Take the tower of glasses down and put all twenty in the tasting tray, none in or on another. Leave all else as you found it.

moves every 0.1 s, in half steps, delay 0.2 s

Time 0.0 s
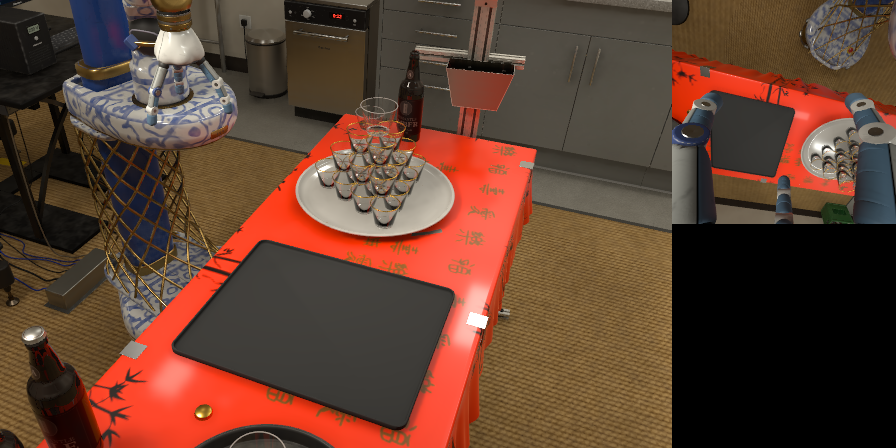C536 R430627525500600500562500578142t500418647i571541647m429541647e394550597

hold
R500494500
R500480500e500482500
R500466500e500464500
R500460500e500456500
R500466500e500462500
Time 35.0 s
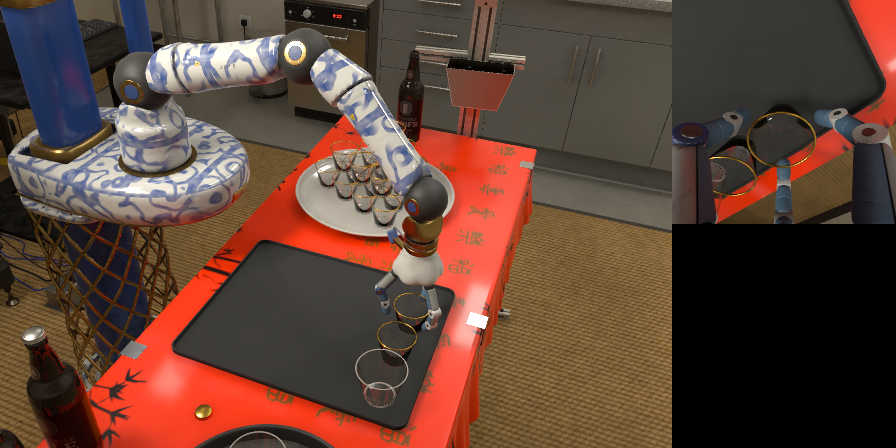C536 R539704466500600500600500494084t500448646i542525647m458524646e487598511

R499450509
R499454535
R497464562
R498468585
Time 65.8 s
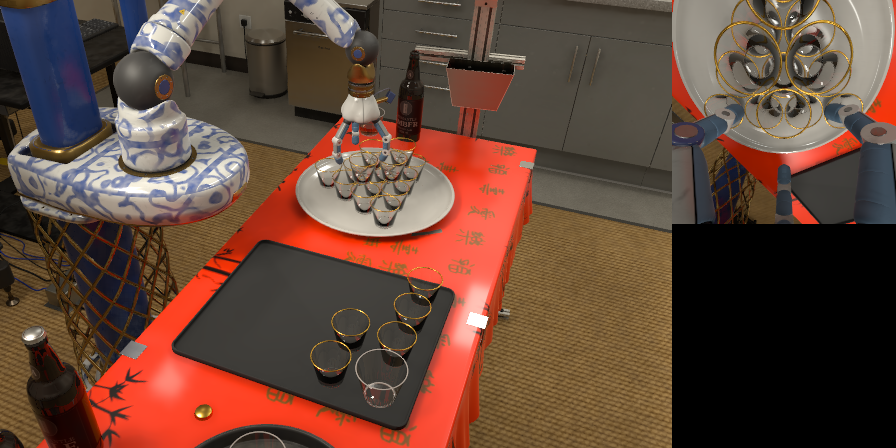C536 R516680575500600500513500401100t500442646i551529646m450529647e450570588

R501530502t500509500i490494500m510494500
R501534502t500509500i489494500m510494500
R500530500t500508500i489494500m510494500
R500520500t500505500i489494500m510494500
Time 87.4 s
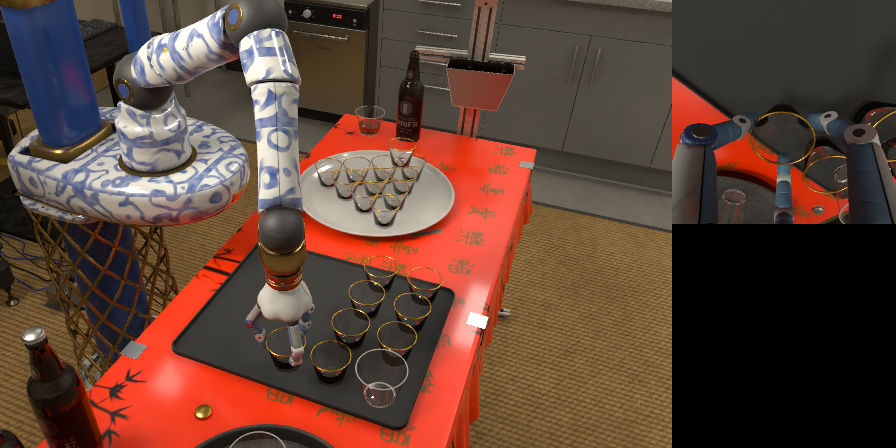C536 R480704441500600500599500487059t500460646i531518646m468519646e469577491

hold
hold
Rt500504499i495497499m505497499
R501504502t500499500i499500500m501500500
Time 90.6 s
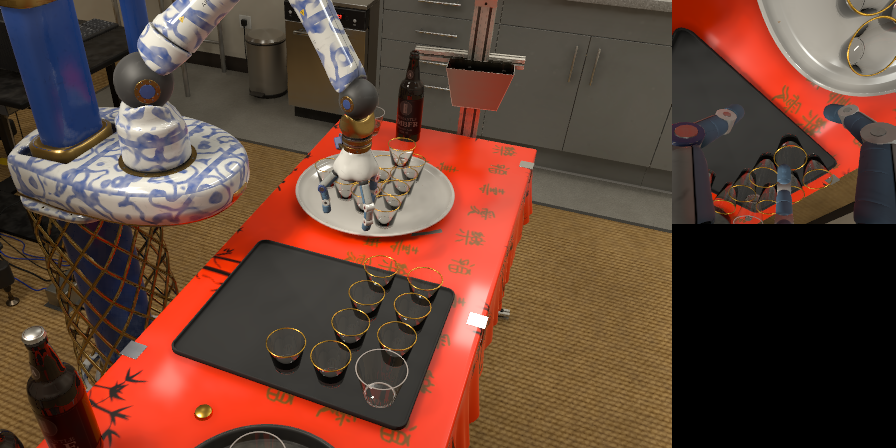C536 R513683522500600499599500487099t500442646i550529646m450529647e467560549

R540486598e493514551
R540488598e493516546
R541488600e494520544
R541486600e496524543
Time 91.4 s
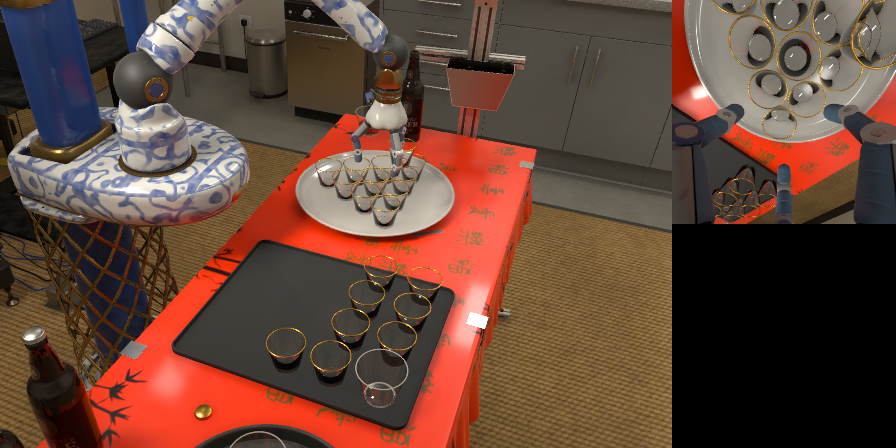C536 R531677565499600499599501487099t500442646i550529646m450529647e464568571

R540492598e511546528
R539498594e514550524
R532506578e517548519
R523514555e516542513
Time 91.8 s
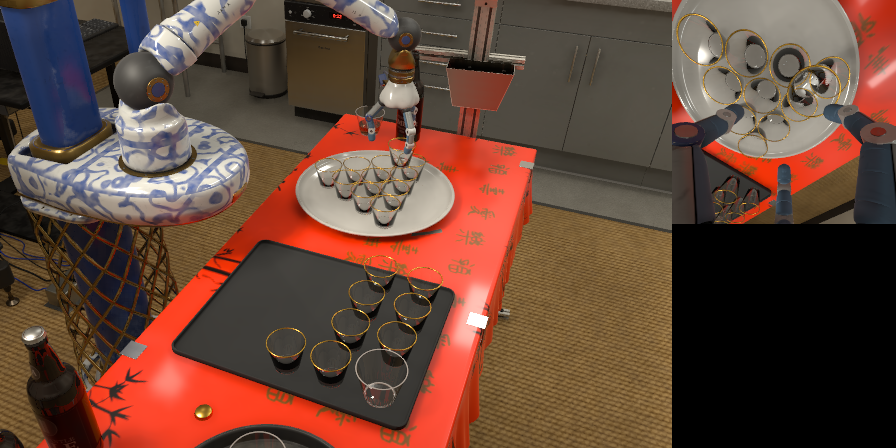C536 R539675587499600499599501487099t500442646i550529646m450529647e466577579

R514520529
R506520508
R502510499
R499502498
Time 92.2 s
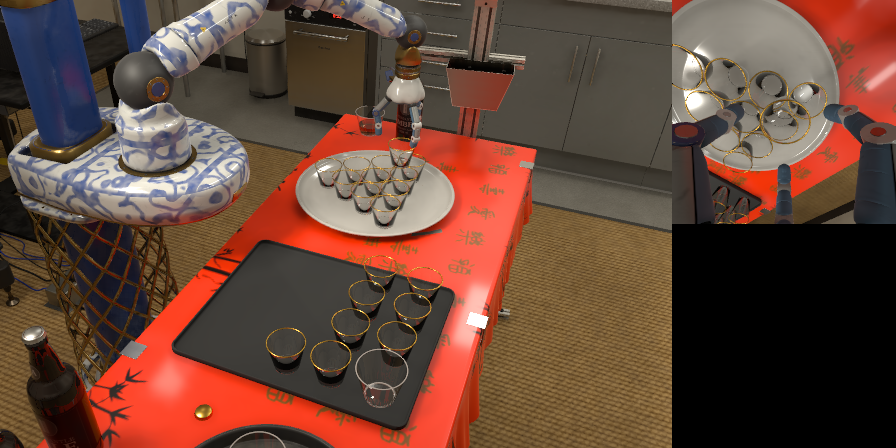C536 R543678597499600499599501487099t500442646i550529646m450529647e469587582

hold
hold
R500516500t500504500i497498500m502498500
R500530500t500510500i492495500m507496500
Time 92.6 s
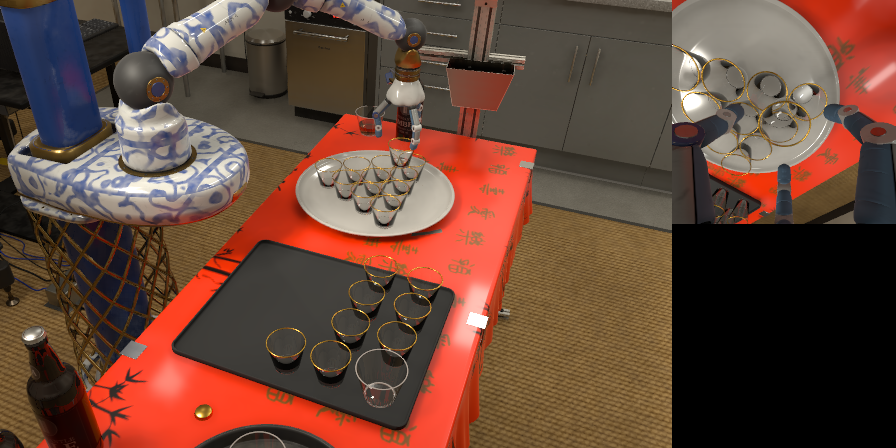C536 R543680597500600500599500487099t500442646i550529646m450529647e469587582

R502534499t500512500i489494500m511494500
R499530498i489494500m511494500
R500520500t500507500i489494500m510494500
R500510500t500510500i490494500m510494500
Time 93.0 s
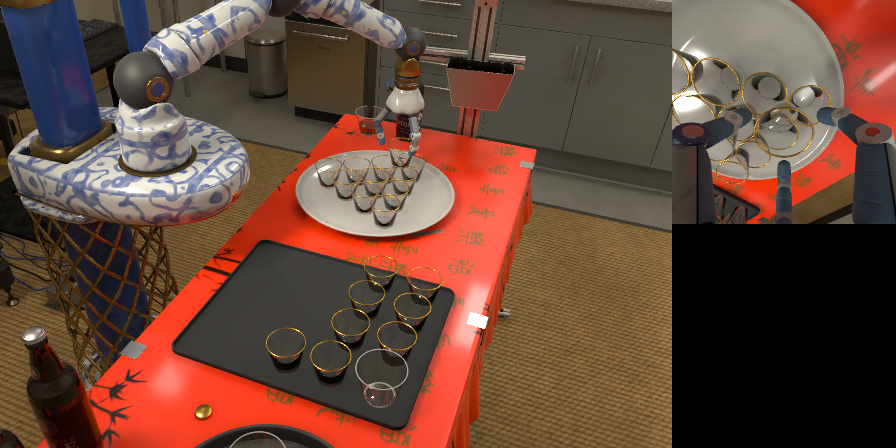C536 R544686597500600500599500487080t500453646i541524646m458524647e470590582

Rt500511500i490494500m510494500
Rt500512500m507496500
Rt500502499i496498499m504498499
Rt500504498i492495497m508495497
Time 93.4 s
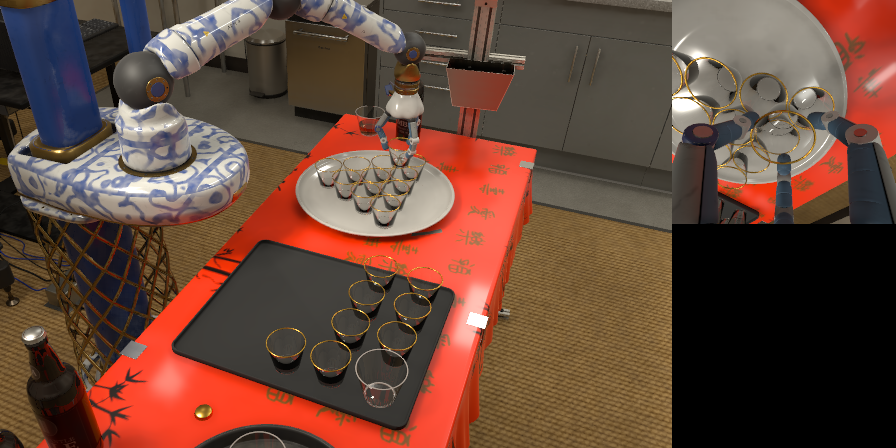C536 R543688597500600500599500487061t500461647i533519647m467519647e471591582

Rt500507497i488492496m512492496
Ri489494497
R500498500t500509498m511494497
R499488498
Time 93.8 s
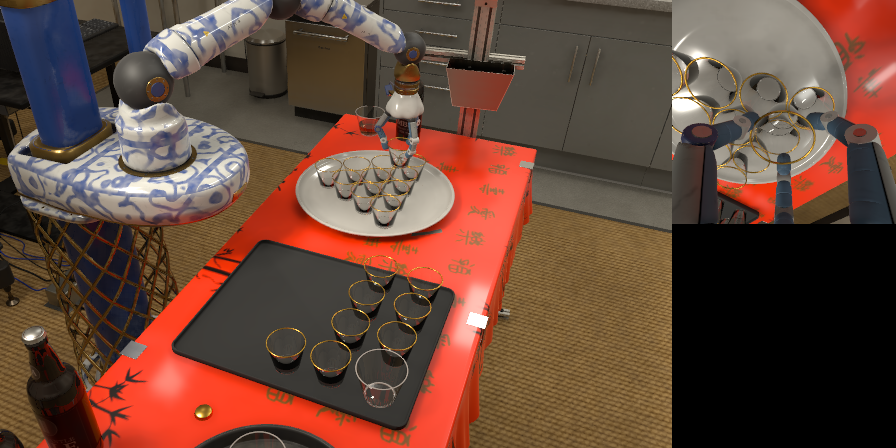C536 R543688597500600500599500487060t500461646i532518646m467519646e471591582

R497476493
R487476473
R477480449
R469488424
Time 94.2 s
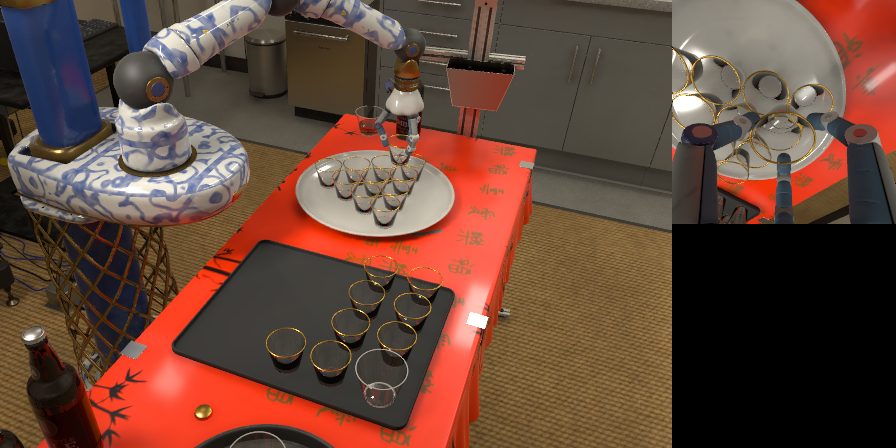C536 R543685596500600500599500487060t500461646i532519646m468519646e470589582

R463492409e483448479
R460496404e486452476
R460500402e492456469
R459502400e496460463
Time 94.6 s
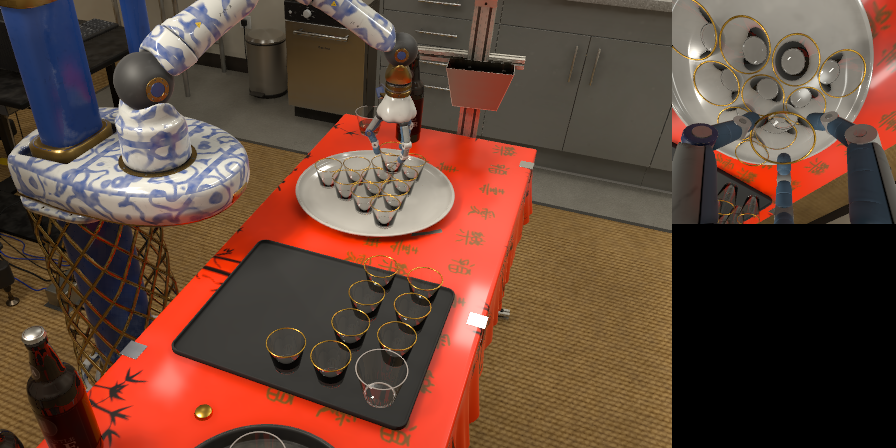C536 R536682579500600501599500487059t500461646i532519646m468519646e467578578

R459502400e497466460
R460502402e500470459
R460502402e501472456
R460502402e503474455
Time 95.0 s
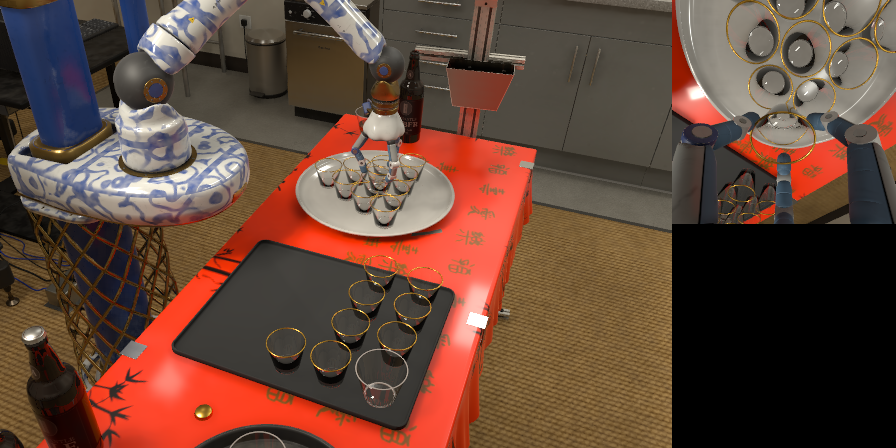C536 R527683557500600500599500487059t500461646i532519646m468519646e465569570

R460502402e504478451
R460502402e505480448
R460502402e505484448
R460500402e506486446
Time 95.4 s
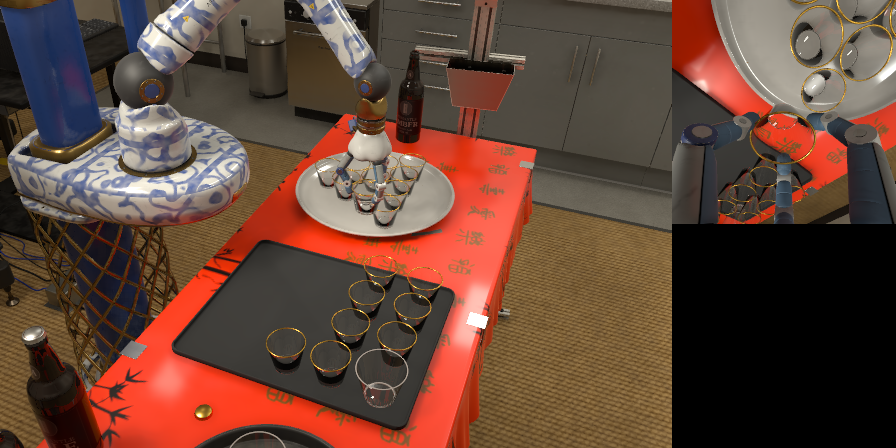C536 R518683535500600500599500487059t500461646i532519646m468519646e466563559

R460502402e505488444
R460502402e505492444
R460502402e504494442
R460502402i490493497e504496442
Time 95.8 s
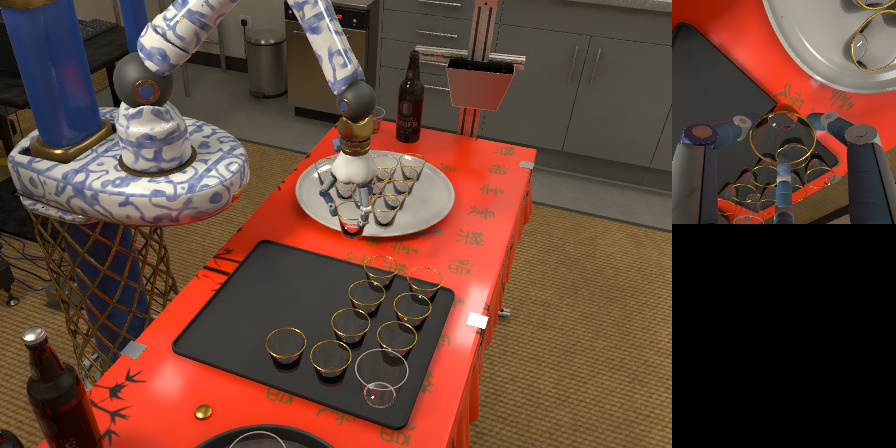C536 R510684514500600500599500487059t500461646i532519646m468519646e467559547

R459502400e504500440
R460504404e503502438
R460506404e504506436
R460514404e508514434
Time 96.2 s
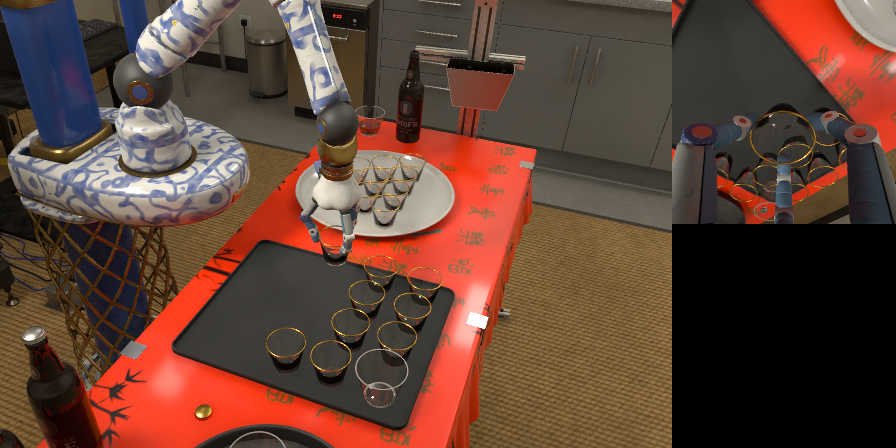C536 R501684492500600500599500487059t500461646i532518646m468519646e468558533

R460526408e509522432
R466544417e514534429
R471558430e517544430
R481564454e518544443
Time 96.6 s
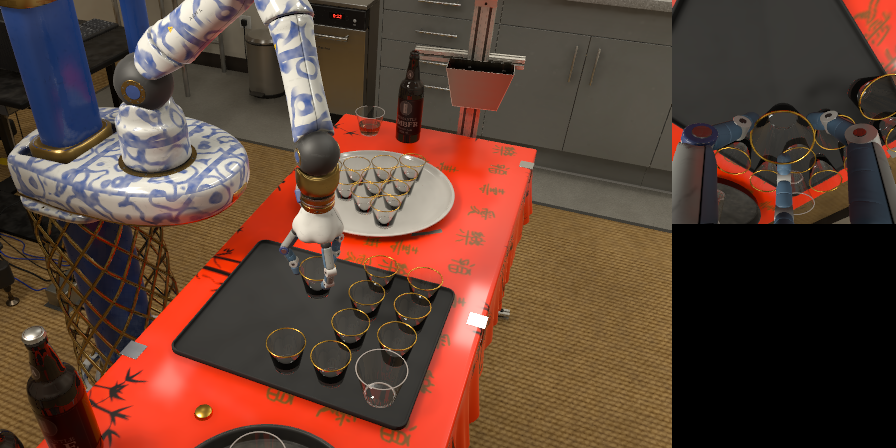C536 R493689472500600500599500487059t500461646i532518646m468519646e469561518

R491560478e516540459
R498542494e510526477
R499524498e505516487
R500510500e502506495
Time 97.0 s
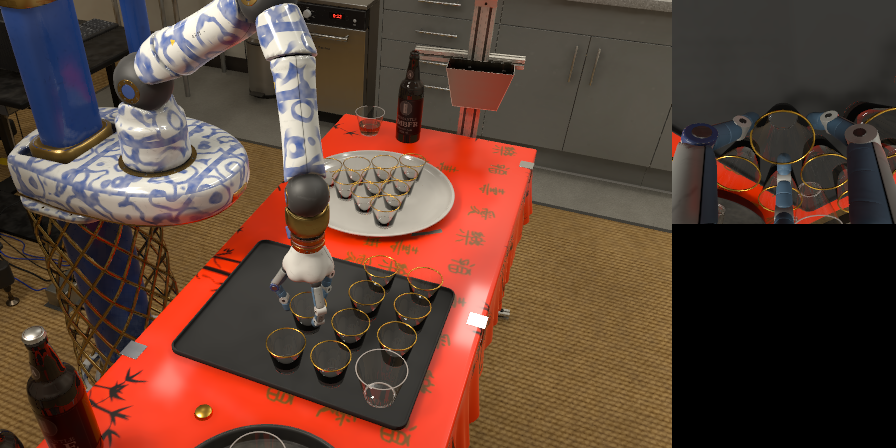C536 R489702463500600500599501487059t500461646i532518646m468519646e473571505

Ri489495497e501504497
hold
hold
Rt500504499i494498499m505497499
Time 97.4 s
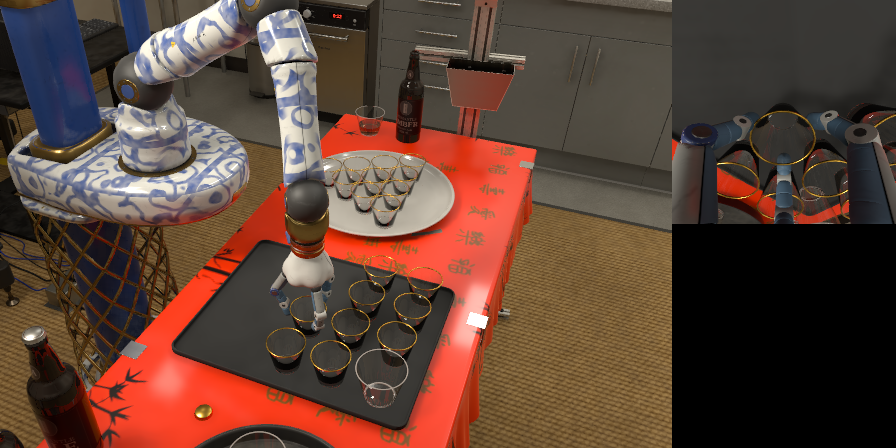C536 R489704463500600500599500487059t500461646i532518646m468519646e474573504

Rt500499500i500500501m501500500
R500502500i501500500m499500500
Rt500499500i501500500m499501500
Rt500498500i502501500m498501500
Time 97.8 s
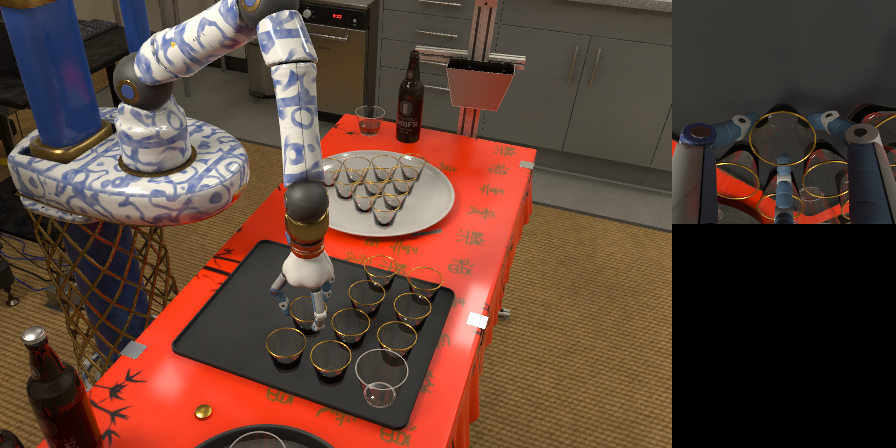C536 R489704463500600500599500487061t500460646i533518646m468519646e474573504

Rt500497500i502501500m498501500
Rt500492500i508505500m492505500
R500498500t500487500i513508500m487507500
R500488500t500486500i514509500m486508500
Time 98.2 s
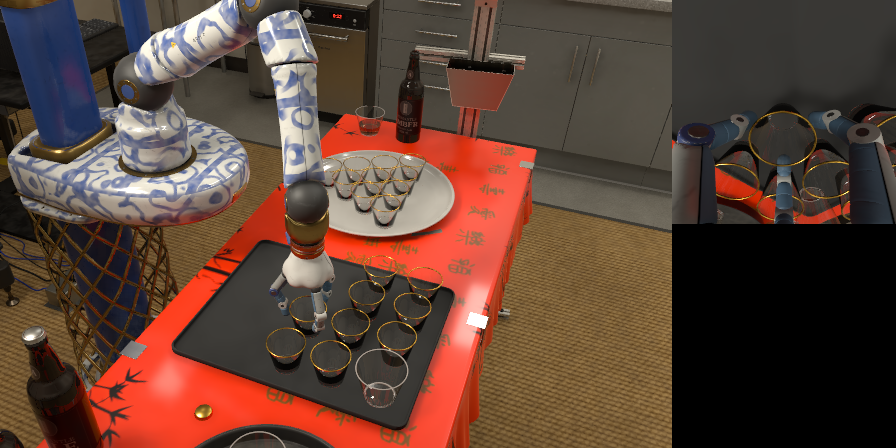C536 R489704463500600500599500487066t500457646i535519646m465520646e474573504

R498474501t500491500
R499458503
R504452509m498501500
R514466529
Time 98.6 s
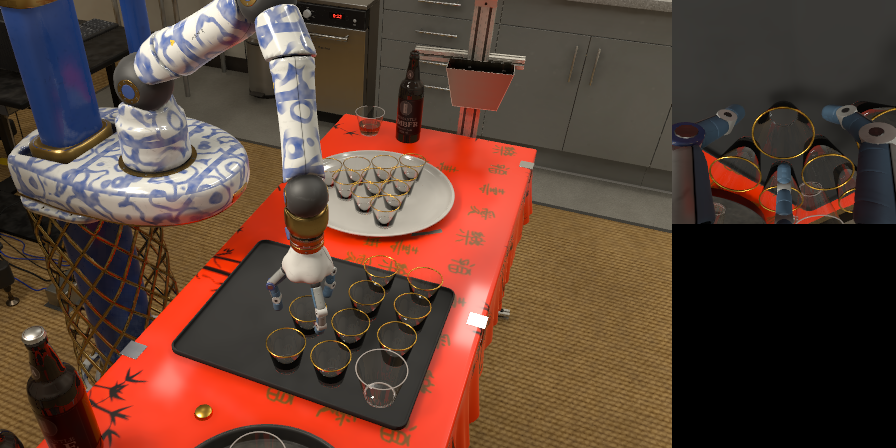C536 R489700463500600500599500487098t500442646i549528646m451528646e473571505

R526482552
R537492574500504500500e511492558
R543496588500508500500e514496570
R548496595500510500500e511498573
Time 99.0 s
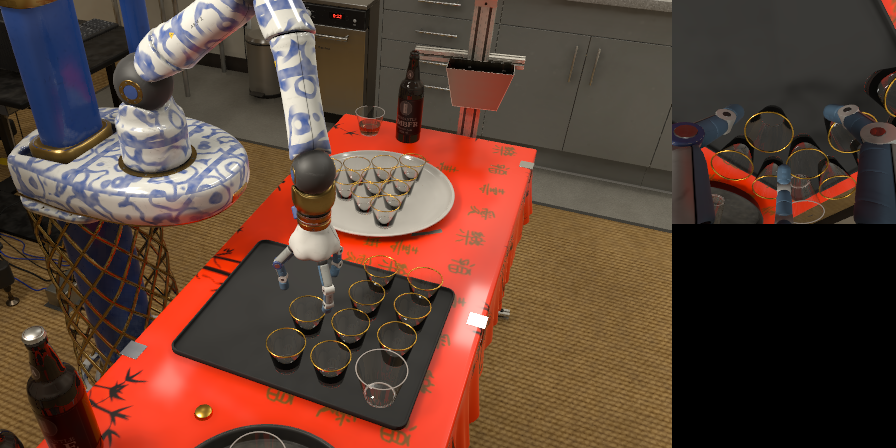C536 R493694471500600500599500486099t500442646i550529646m450529646e471565512

R546496596502510499500e508500572
R546496596502510499500e505502571
R546498596500510500500
R546498596500510500500
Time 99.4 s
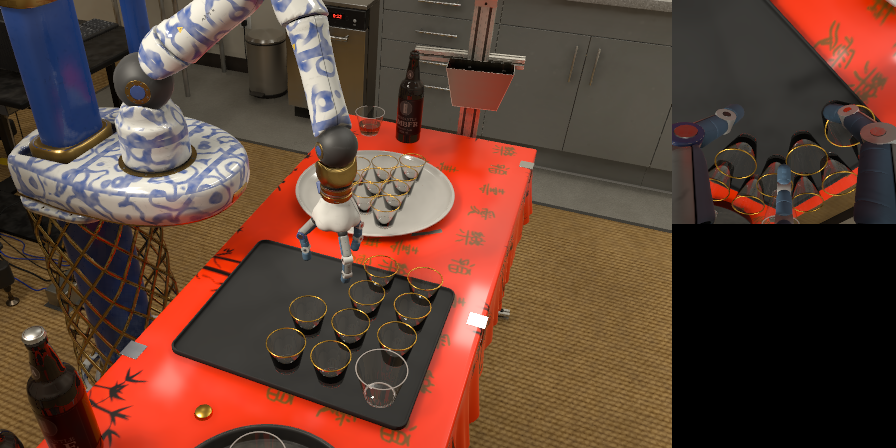C536 R503693492500600500598500479100t500442646i550529646m450529646e473565528

R546496596502510499500
R548496595502510499500
R548496595500510500500
R546496596500510500500e495520567
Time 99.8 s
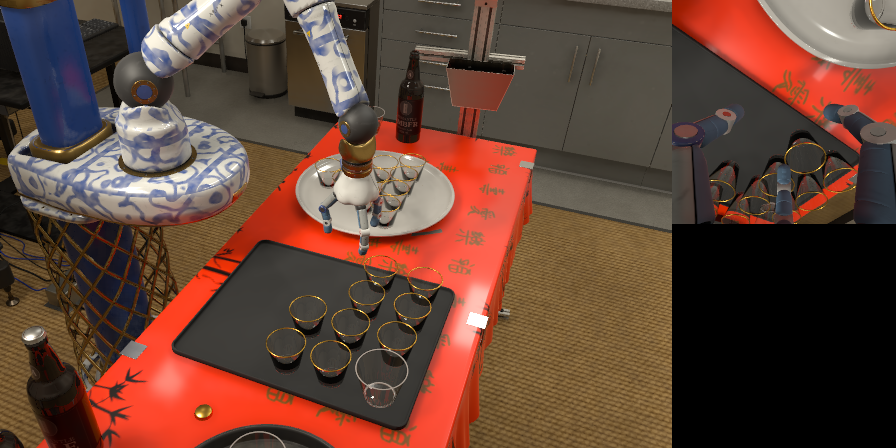C536 R513692513500600500596500471100t500442646i550529646m450529646e473566544

R545498594502508499500e495524562
R544500592502508499500
R544502590500508500500
R537502574
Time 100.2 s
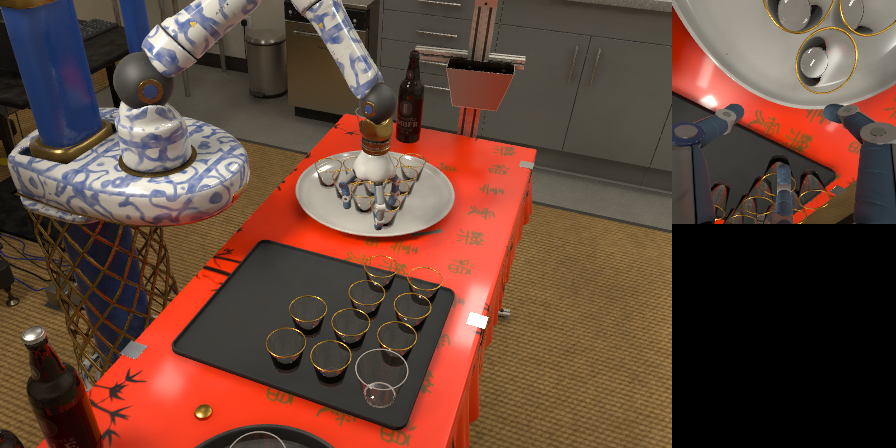C536 R523692534500600500593500464100t500442646i550529646m450529646e472570558

R526504552
R514512529
R505516511
R501510502
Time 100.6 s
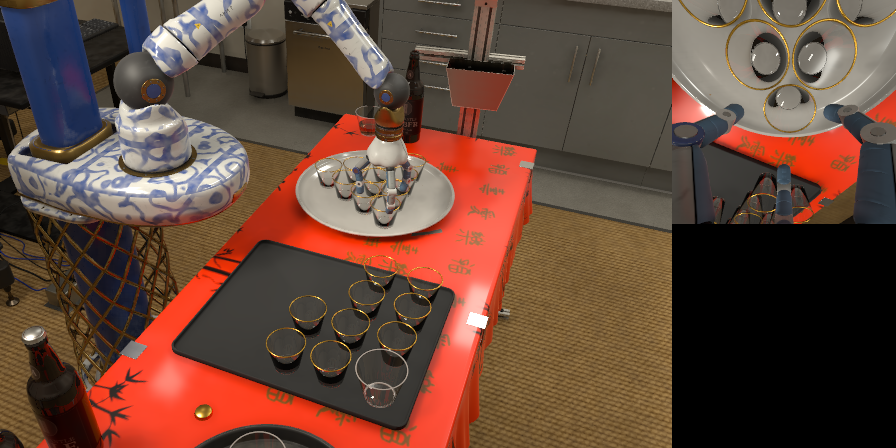C536 R530693548499600499592500462100t500442646i550529646m450529646e472576567

hold
hold
hold
hold
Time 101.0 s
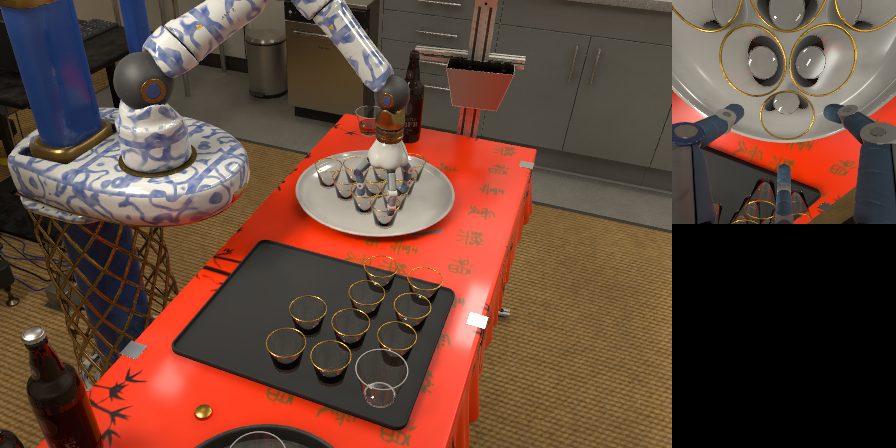C536 R530695549500600500592500462100t500442646i550529646m450529646e473577568

R504516498t500507500i495497500m505497500
R506530498t500512500i490494500m510494500
R506534498t500512500i489494500m511494500
R502528499i489494500m511494500
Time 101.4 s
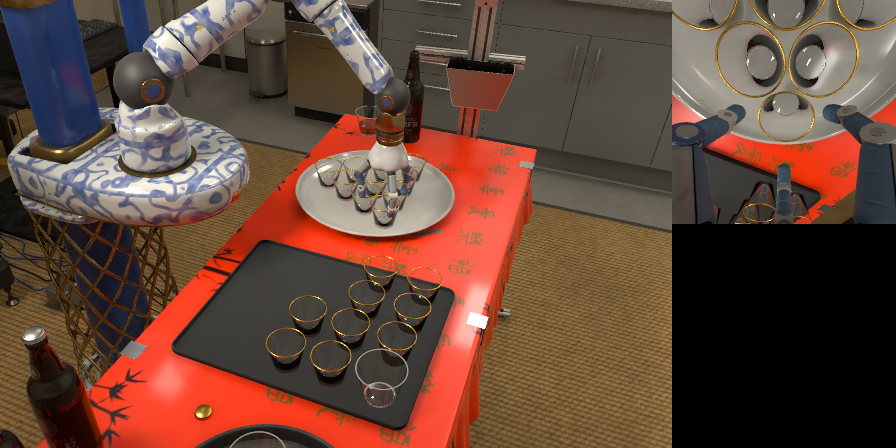C536 R531697549500600500592500462093t500446646i548527646m453528646e474578568

R500518500t500508500i490494500m510494500
R500510500t500499500i501500500m510494500
Rt500497500m510494500
Rm510494500
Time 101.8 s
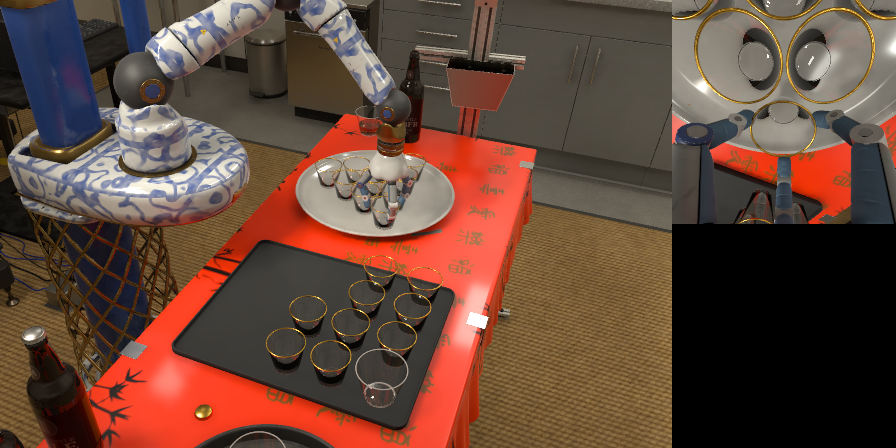C536 R531702549500600500592500462068t500456647i536522647m466520647e476582567

Ri502501500m510494500
Rm510494500
Rt500503500i497498500m501499499
Rt500507499i491495499m503498497
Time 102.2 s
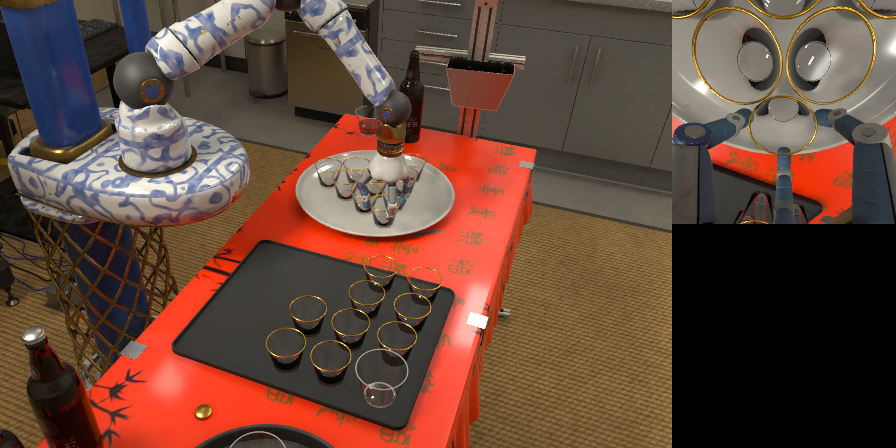C536 R531703549500600500592500462063t500453647i540523646m478513647e476583567

Rt500511499i487493498m507496496
Ri488493498m509495496
Rt500509499i490492498
hold
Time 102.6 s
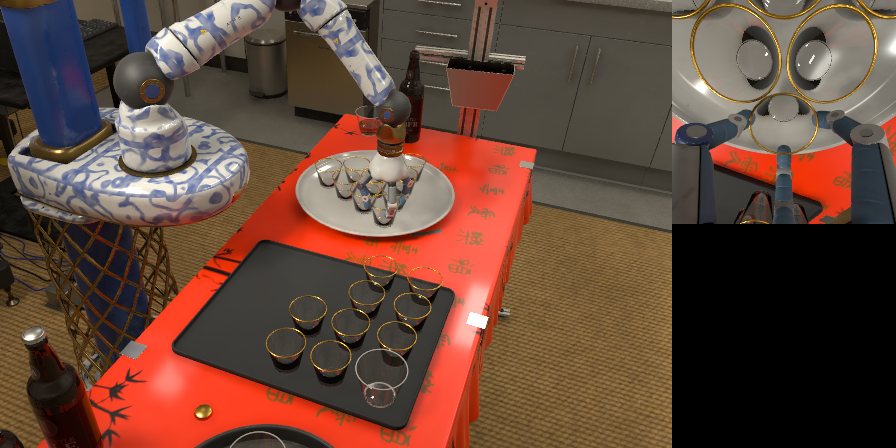C536 R531703549500600500592500462058t500456646i537523646m480512645e476582567

R500498500
R499484498m507496497
R496468495e488480503
R487448479500502500500e480462498
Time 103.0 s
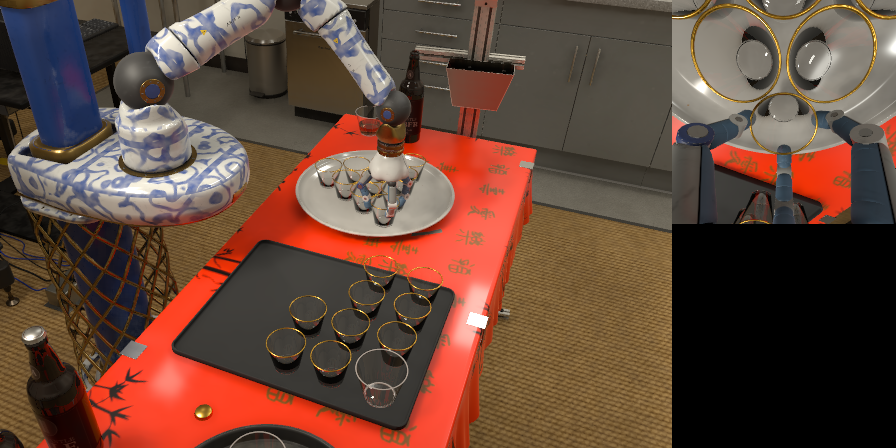C536 R531702549500600500592500462057t500456646i537522646m481512645e476582567

R478436462500508500500e475448486
R468448448500518500500e477454481
R466466443500530500500e484468483
R470480448501536502500e492480486
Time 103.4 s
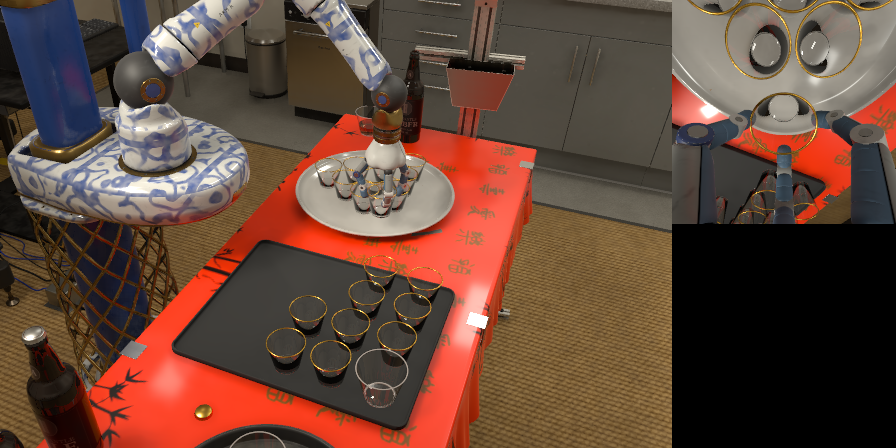C536 R529692544500600500591500459057t500456646i537522646m481512645e472574566

R473488450501536502500
R472492453500536500500
R472494453500536500500
R474496452498536501500
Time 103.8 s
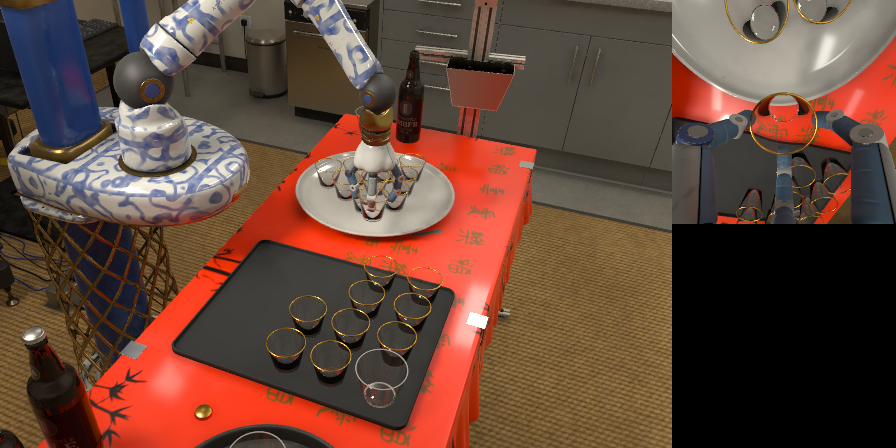C536 R521687531501600501577500436057t500456646i537522646m481512645e470569562

R474498452499536503500i489494498m506496498
R472498453501536502500
R471498451500538500500
R472498453498538501500e503500490
